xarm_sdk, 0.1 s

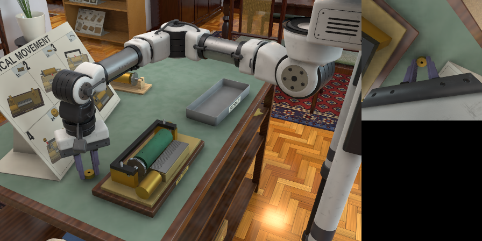R 652 306 861, 0 0 -100, 59 81 0, 24. Base. Camera 172 767 1391, 38 -76 -52, -89 -45 0
arm.set_servo_cartesian([652.0, 305.9, 861.4, -179.9, -0.2, 143.9])
arm.set_gripper_position(183)
base.move(0.0, 0.0, 0.0)

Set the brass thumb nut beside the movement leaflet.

arm.set_servo_cartesian([652.1, 305.9, 857.5, -180.0, -0.2, 144.0])
arm.set_gripper_position(0)
